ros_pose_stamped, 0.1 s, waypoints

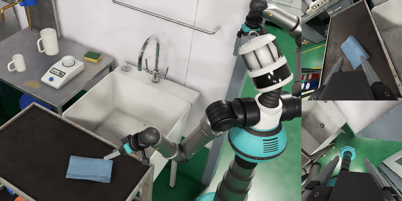R 334 -61 1287, 0 0 -100, 0 -100 0, 80. L 92 599 1017, 30 64 -71, 66 -68 -33, 53. Camera -708 677 2072, 70 -21 -68, -24 -97 4
right_pose: {position: {x: 0.3338, y: -0.0606, z: 1.2870}, orientation: {x: -1.000, y: 0.001, z: -0.001, w: 0.000}}
right_gripper: {position: 0.0800}
left_pose: {position: {x: 0.0923, y: 0.5989, z: 1.0167}, orientation: {x: -0.875, y: -0.294, z: -0.267, w: 0.276}}
left_gripper: {position: 0.0532}

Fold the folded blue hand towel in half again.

right_pose: {position: {x: 0.3339, y: -0.0608, z: 1.2870}, orientation: {x: -1.000, y: 0.001, z: -0.001, w: 0.000}}
left_pose: {position: {x: 0.0776, y: 0.5941, z: 1.0326}, orientation: {x: -0.875, y: -0.291, z: -0.268, w: 0.280}}
left_gripper: {position: 0.0666}
